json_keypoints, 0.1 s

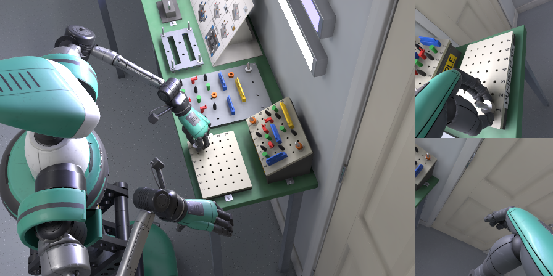R 351 -224 340, 0 0 -100, 100 0 0, 96, tips 15 -12 123, 21 106 124, 4 106 125, -13 107 122, -28 104 102. L 370 210 23, 1 0 -100, -67 74 -1, 16, tips 14 -30 124, 23 -61 125, 7 -61 126, -9 -40 59, -21 -39 53. Base. Camera 336 -831 1652, 4 55 -84, 99 -14 -4
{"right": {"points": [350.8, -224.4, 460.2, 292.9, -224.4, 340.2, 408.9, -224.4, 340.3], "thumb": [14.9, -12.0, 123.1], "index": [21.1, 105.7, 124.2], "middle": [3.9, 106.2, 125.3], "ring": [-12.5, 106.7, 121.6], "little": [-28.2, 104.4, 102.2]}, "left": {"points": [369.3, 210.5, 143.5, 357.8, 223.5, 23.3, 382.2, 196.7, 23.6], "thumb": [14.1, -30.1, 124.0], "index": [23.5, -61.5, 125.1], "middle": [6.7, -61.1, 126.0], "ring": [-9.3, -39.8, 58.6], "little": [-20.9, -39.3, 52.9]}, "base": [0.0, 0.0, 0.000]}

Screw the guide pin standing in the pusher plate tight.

{"right": {"points": [350.0, -224.6, 460.5, 292.1, -224.7, 340.4, 408.1, -224.7, 340.6], "thumb": [14.9, -11.9, 123.1]}, "left": {"points": [370.4, 212.8, 143.1, 367.0, 222.0, 23.1, 372.8, 201.8, 23.2], "thumb": [14.9, -45.8, 119.2], "index": [22.4, -53.4, 122.8], "middle": [6.2, -50.7, 121.8], "ring": [-9.9, -40.4, 57.4], "little": [-20.9, -40.4, 51.6]}, "base": [-0.1, 0.0, 0.000]}
